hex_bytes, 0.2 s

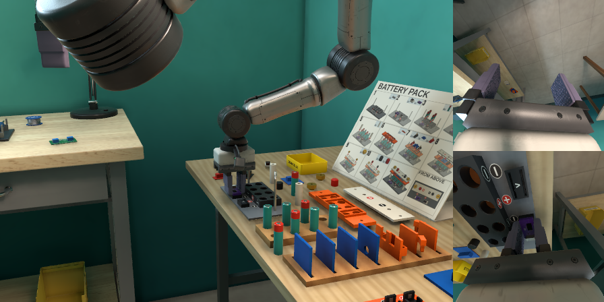R 15 406 1126, 0 100 0, -96 1 -29, 21. L -229 45 715, 0 100 0, -23 0 -97, 94. Base. Camera 439, 0 26 96, 100 1 0

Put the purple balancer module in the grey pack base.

8008008008008008009D1800800800800800800000800800800
